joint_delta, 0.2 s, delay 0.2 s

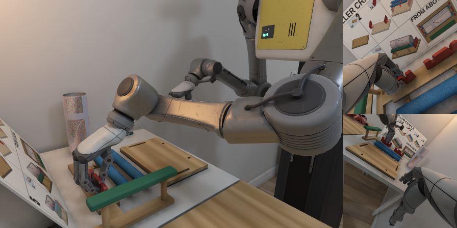R joints -24 14 -15 143 12 -74 -3, 370 -240 81, 9 3 -100, 94 34 10, 104, tips 9 -10 133, 25 112 135, 7 113 135, -11 113 131. L joints 40 25 -59 86 10 -82 86, 688 125 43, 0 0 -100, -92 -39 0, 2, tips 17 -39 133, 25 -57 136, 6 -57 134, -12 -57 132. Torso joints 820. Base. Camera 635 615 351, -25 -93 -28, -97 26 1

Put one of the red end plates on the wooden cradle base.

R500500500499500501500500 L506513517562513444492498t505459477i494526487m500511494r500507497 B500500500
